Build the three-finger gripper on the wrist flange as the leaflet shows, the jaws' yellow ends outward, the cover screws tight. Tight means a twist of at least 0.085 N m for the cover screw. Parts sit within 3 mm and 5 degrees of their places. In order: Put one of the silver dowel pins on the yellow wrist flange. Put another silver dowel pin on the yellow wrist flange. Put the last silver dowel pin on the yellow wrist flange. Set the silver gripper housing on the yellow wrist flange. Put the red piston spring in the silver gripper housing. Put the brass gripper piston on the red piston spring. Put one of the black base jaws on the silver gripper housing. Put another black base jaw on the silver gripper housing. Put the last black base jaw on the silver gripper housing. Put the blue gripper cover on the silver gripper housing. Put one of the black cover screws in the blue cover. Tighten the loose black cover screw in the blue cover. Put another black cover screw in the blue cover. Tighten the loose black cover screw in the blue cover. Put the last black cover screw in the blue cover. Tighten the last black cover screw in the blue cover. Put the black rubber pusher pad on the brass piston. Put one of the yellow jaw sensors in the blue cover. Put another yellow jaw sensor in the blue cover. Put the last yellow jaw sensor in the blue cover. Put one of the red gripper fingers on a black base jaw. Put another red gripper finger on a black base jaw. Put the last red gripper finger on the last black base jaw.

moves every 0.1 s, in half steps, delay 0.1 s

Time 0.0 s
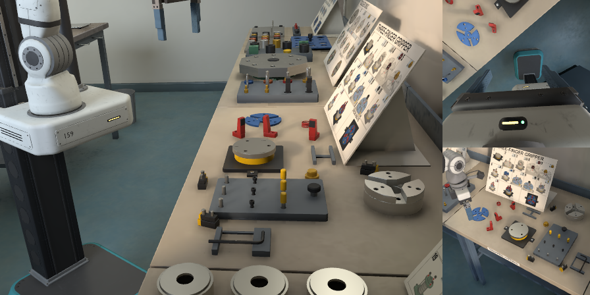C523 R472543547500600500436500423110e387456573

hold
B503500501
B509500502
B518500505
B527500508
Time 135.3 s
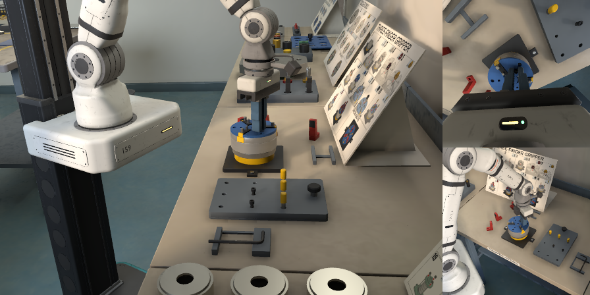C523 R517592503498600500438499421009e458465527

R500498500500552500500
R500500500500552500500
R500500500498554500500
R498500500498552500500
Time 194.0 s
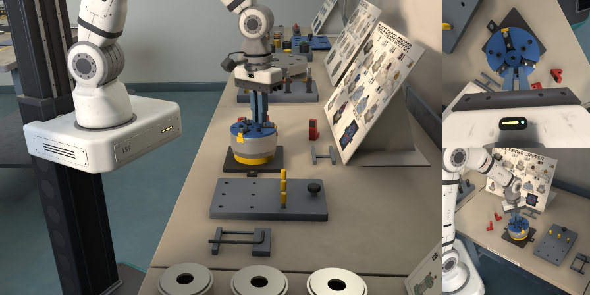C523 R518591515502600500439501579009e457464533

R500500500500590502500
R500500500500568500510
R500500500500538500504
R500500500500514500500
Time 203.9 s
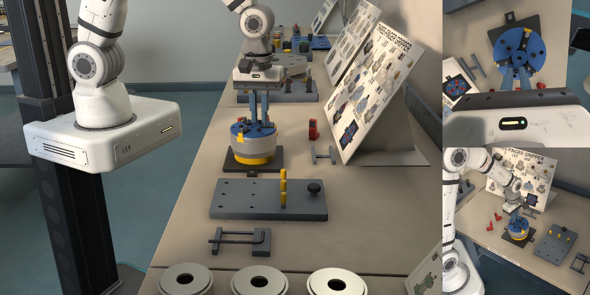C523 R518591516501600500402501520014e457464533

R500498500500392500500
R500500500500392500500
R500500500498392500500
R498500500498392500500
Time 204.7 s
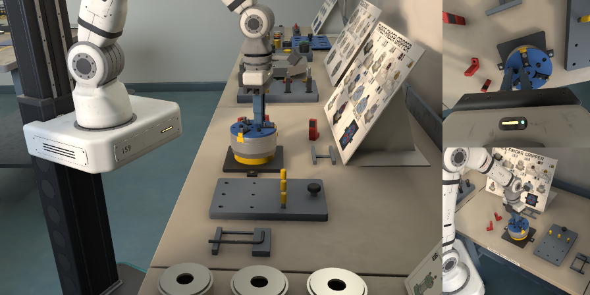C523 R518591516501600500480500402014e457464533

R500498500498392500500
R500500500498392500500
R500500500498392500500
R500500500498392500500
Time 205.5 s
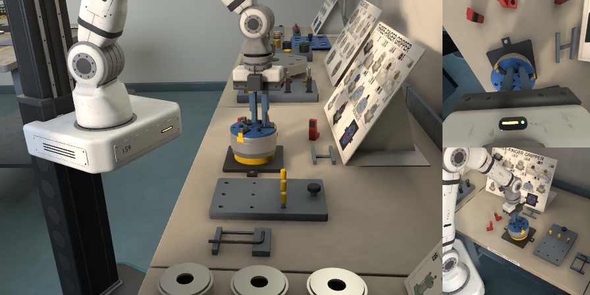C523 R518591516501600500595499470014e457464533

R498500500498392500500
R498500500500392500500
R500498500500396500500
R500498500498412500500
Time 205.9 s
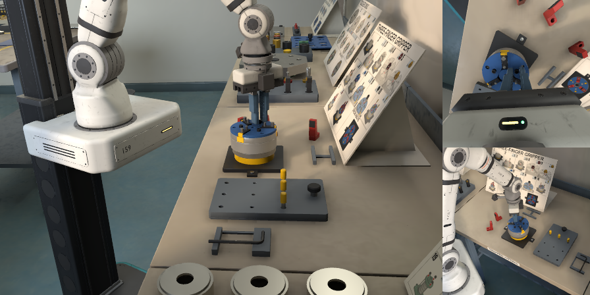C523 R518591516502600500584499555014e457464533

R500500500498434500500
R500500500500464500500
R500500500500486500500
R500500500500498500500
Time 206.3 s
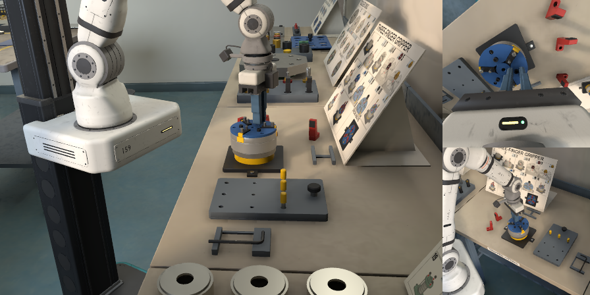C523 R518591516502600500548500588014e457464533

R500500500500500500486
R500500500
hold
hold
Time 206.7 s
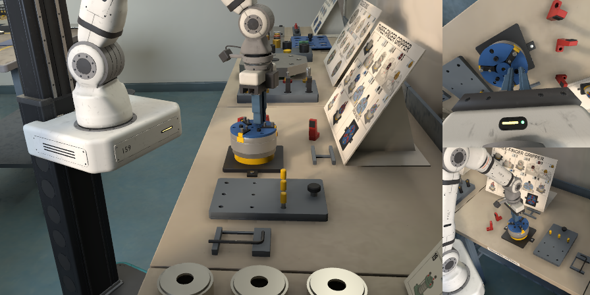C523 R519591516502600500547500588010e457464533

hold
hold
R500500500500526500500
R500500500500554500500
R500500500502584500500
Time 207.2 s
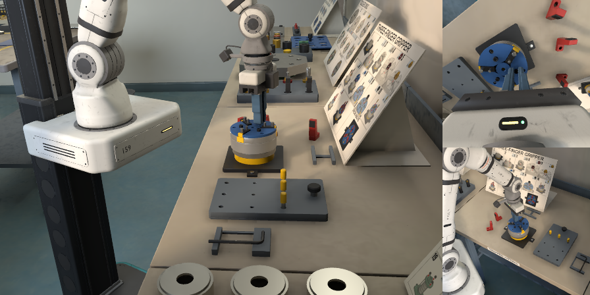C523 R519591515502600499553500585009e457464533

R500500500502602500500
R500500500502612500500
R500500500500614500500
R500500500500614500500
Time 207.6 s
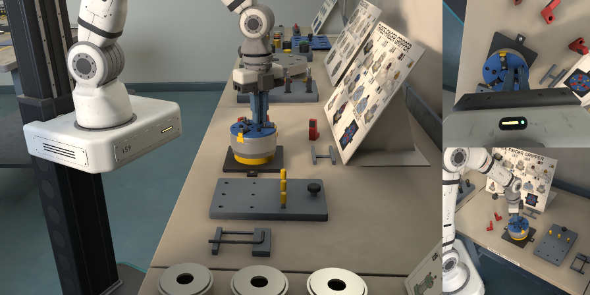C523 R518591515501600500595499532009e457464533

R500500500502614500500
R500500500502614500500
R500500500502614500500
R500500500500614500500
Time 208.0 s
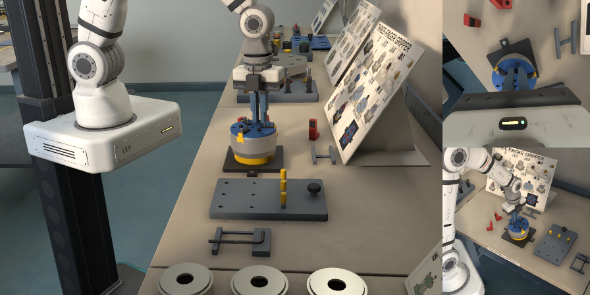C523 R518591515501600500592499461009e457464533

R500500500500614500500
R500500500500614500500
R500500500502616498500
R500500500502616498500
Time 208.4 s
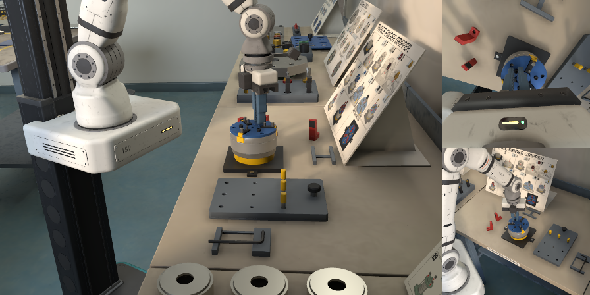C523 R518591516501600499524499403009e457464533

R500500500502614500500
R500500500502614500500
R500500500502614500500
R500500500500614500500
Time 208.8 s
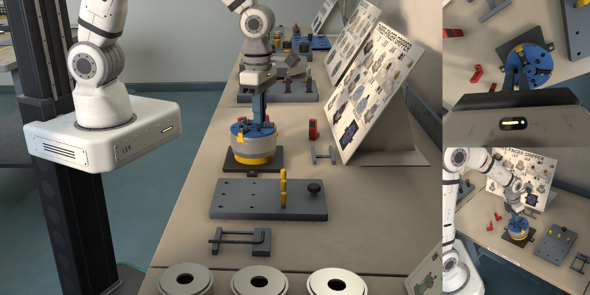C523 R518591516501600500444500417009e457464533

R500500500500614500500
R500500500500614498500
R500500500502614498500
R500500500502614498500
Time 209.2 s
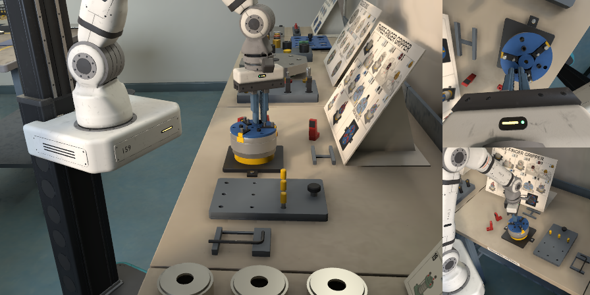C523 R518591516501600499401501485009e457464533

R500500500502614500500
R500500500500614500500
R500500500500616500500
R500500500502614500500
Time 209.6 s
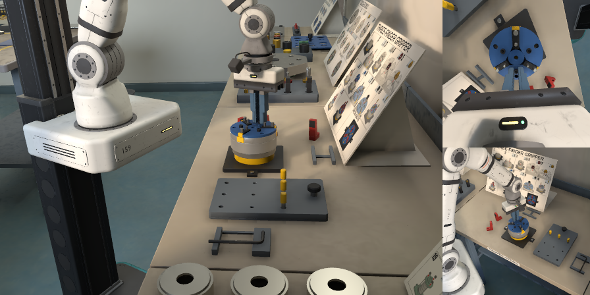C523 R519591516501600500422501563009e457464533

R500500500502610498500
R500500500500594500500
R500500500500572500510
R500500500500540500505
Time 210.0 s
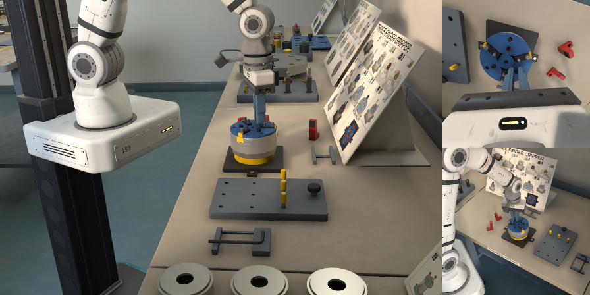C523 R519592516501600500481500598009e457464533

hold
hold
hold
hold
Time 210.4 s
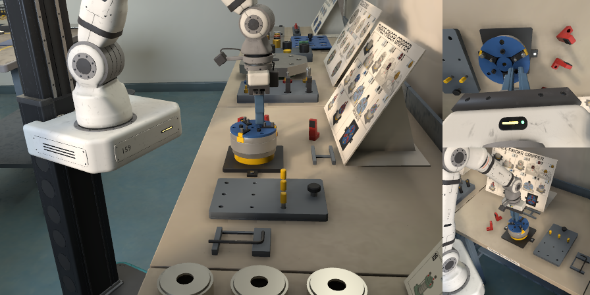C523 R519591516501600500506500600014e457464533

hold
hold
R498498500500484500500
R498498500500464500500
R500498500500434500500
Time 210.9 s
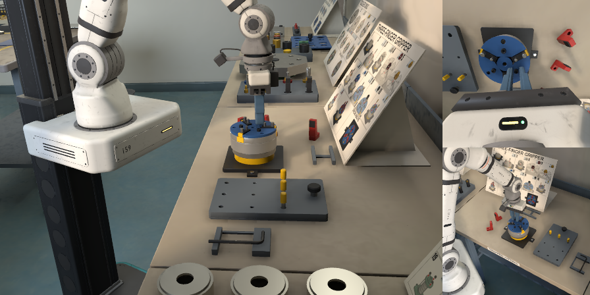C523 R518591516501600500498500600014e457464533

R500500500500410500500
R500500500498396500500
R500500500498392500500
R500498500500392500500
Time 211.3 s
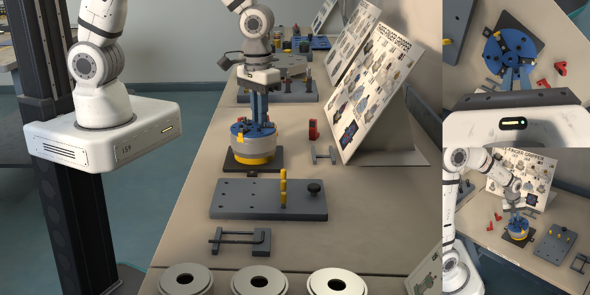C523 R518591515501600499438501578014e457464533

R500500500500392500500
R500500500498392500500
R500500500498392500500
R500500500498392502500
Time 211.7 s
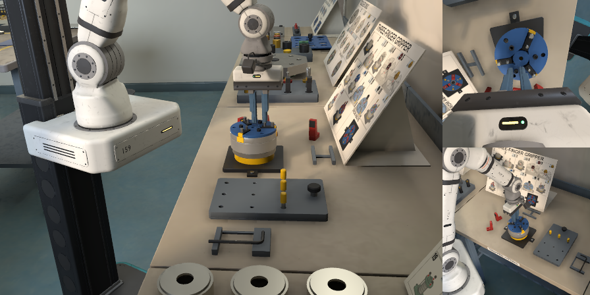C523 R518591516502600499401502511014e457464533

R500500500500392502500
R500500500500392500500
R500498500500392500500
R498498500498392500500
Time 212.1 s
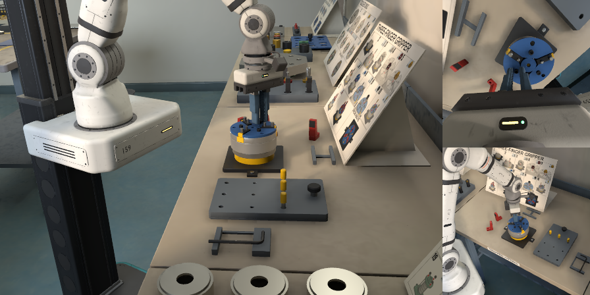C523 R519591516501600500416501446014e457464533

R500500500498392500500
R500500500498392500500
R500500500500392500500
R500500500500392500500
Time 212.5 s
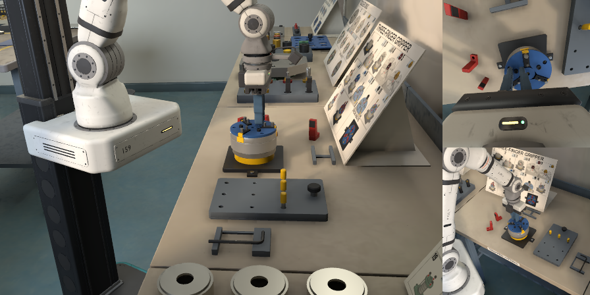C523 R519591515501600499489500401014e457464533

R500500500498392500500
R500500500498392500500
R498500500498392502500
R500500500498392500500
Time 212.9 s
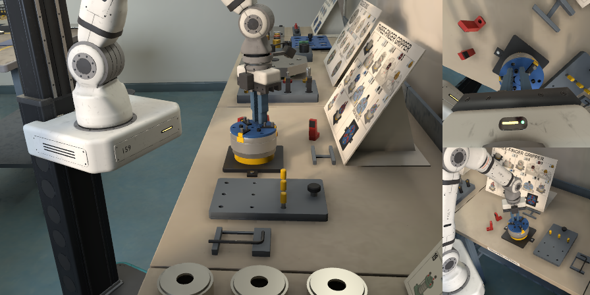C523 R518591516501600500562499422014e457464533

R500500500498392500500
R500498500500392500500
R500498500500392500500
R500500500498392500500
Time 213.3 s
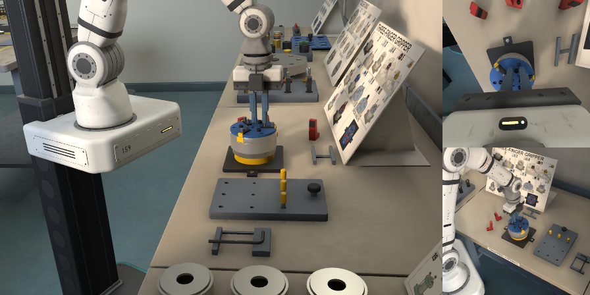C523 R518591515501600500599499488014e457464533

R500500500498392500500
R500500500498392500500
R500500500500396500500
R498500500500412500500
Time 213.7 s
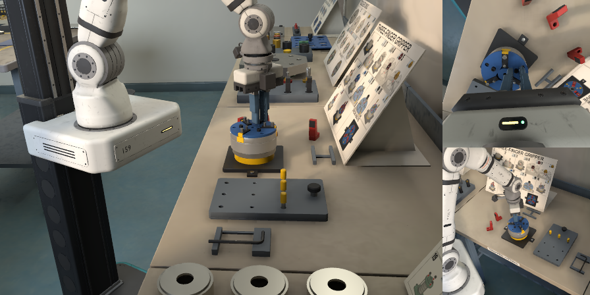C523 R519591515501600499579499562014e457464533

R500500500500434500500
R500500500498462500500
hold
R500498500500498500500
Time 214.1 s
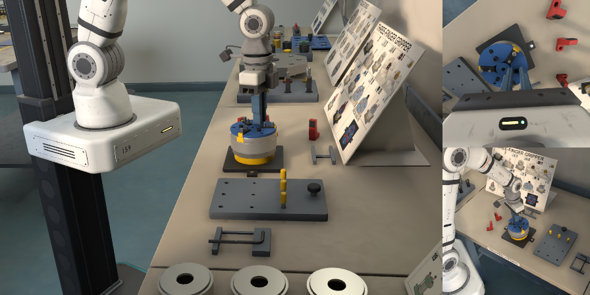C523 R519591515501600499548500588014e457464533

R500498500500500500486
hold
hold
hold
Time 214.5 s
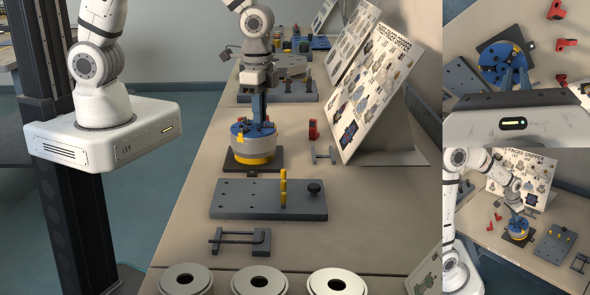C523 R519591516501600499547500588014e457464533

hold
hold
hold
hold
R498500500502526500500
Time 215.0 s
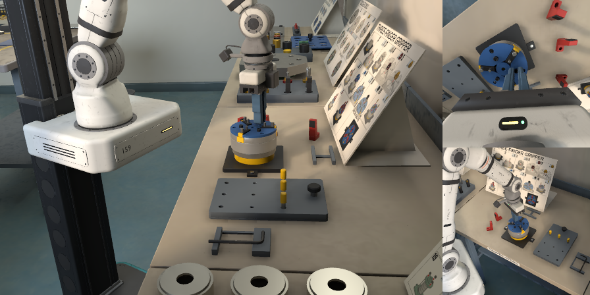C523 R519591516501600499547500588008e457464533

R498500500502554500500
R498500500502582500500
R498500500500602500500
R498500500500612500500
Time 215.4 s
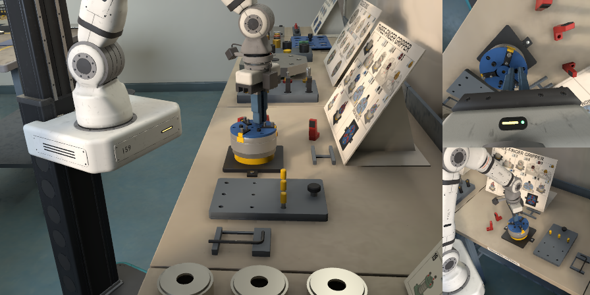C523 R519591516502600500575499567008e457464533

R498500500502614500500
R500500500502614500500
R500500500502614500500
R500500500500614500500
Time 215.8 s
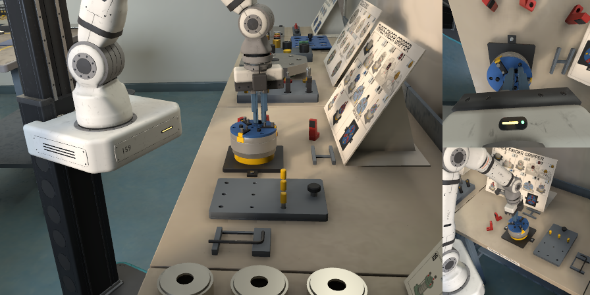C523 R519591515502600500600498491008e457464533

R500500500502614500500
R500500500502614500500
R500500500502614500500
R500500500500614500500
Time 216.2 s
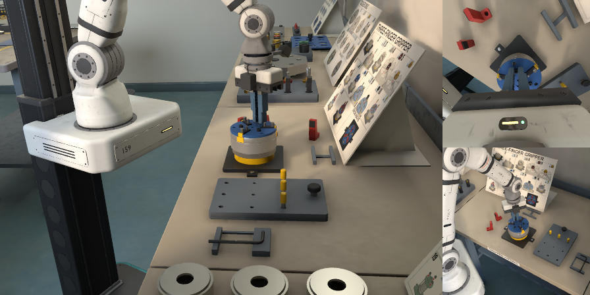C523 R518591515501600500561499421008e457464533

R500500500502614500500
R500500500502614500500
R500500500502614500500
R500500500500614500500
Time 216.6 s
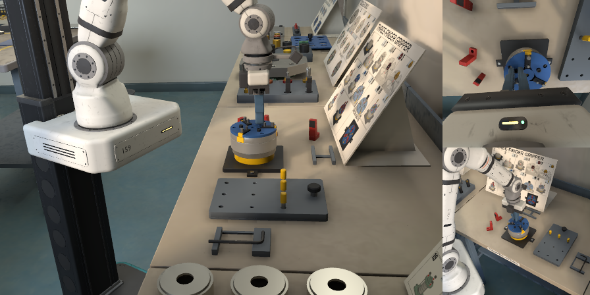C523 R518591516501600500483500402008e457464533

R500500500500614500500
R500500500500614498500
R500500500502614498500
R500500500502614498500
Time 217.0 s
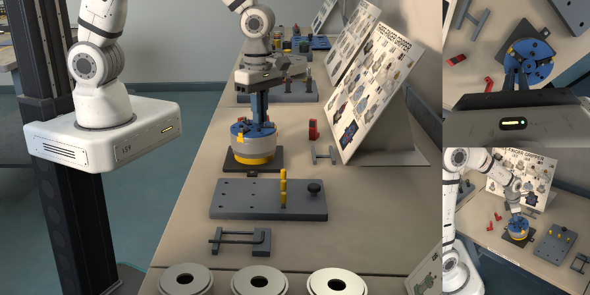C523 R518591516501600499416500446008e457464533

R500500500502614500500
R500500500500614500500
R500500500502614500500
R498500500502614500500
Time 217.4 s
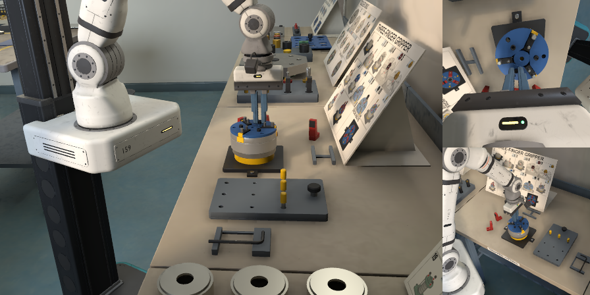C523 R519591516501600500403501525008e457464533

R498500500500614500500
R498500500500614500500
R498500500500612500500
R498500500500594500500
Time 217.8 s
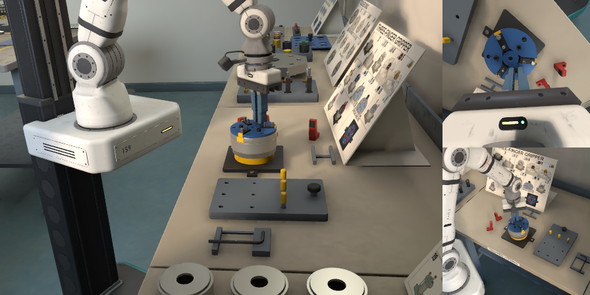C523 R519591516501600500453501588008e457464533

R498500500500570500510
R498500500500540500506
hold
hold
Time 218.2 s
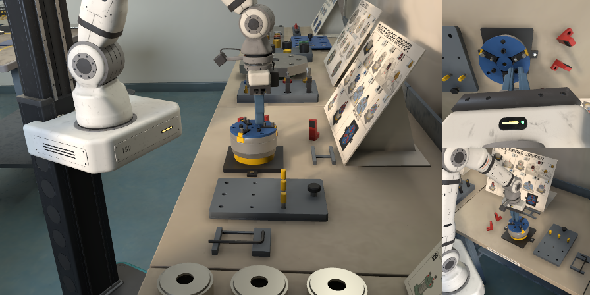C523 R518592516501600500504500600014e457464533

hold
hold
hold
hold
R500500500500484500500
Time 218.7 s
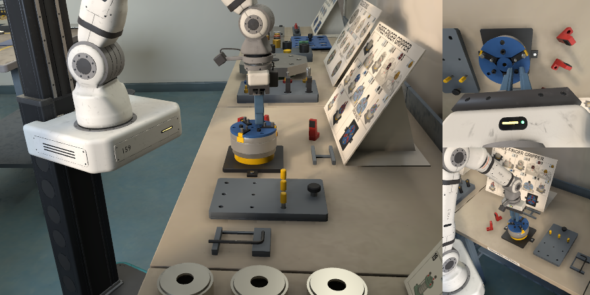C523 R518592516501600499505501600014e457464533

R500500500500464500500
R500500500500434500500
R500500500500408500500
R500500500500396500500
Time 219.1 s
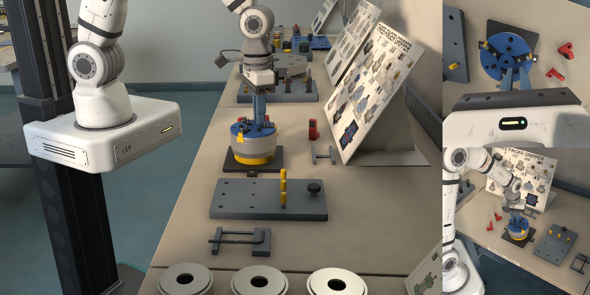C523 R518592516501600500479501598014e457464533

R500500500500392500500
R500498500498392500500
R500498500498392500500
R500500500500392500500
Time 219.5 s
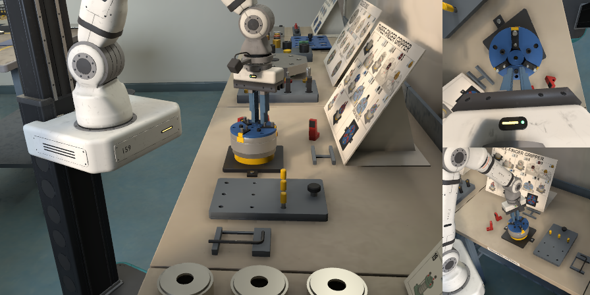C523 R518592515501600500417501556014e457464533

R500500500500392500500
R500500500498392500500
R500500500498392500500
R500500500498392502500
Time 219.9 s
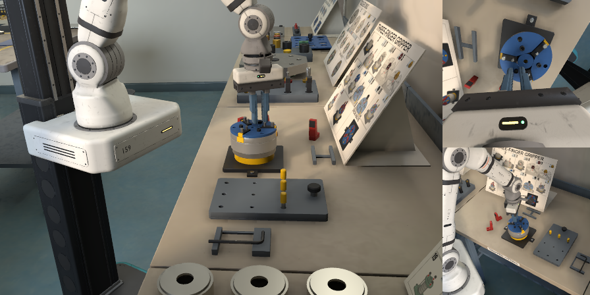C523 R518592516502600499404501471014e457464533

R500500500500392502500
R500500500500392500500
R498500500500392500500
R498498500498392500500
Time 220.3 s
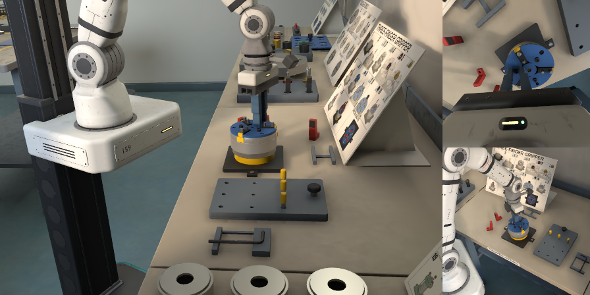C523 R519592515501600500452501412014e457464533

R500498500498392500500
R500500500498392500500
R500500500498392500500
R500500500498392500500
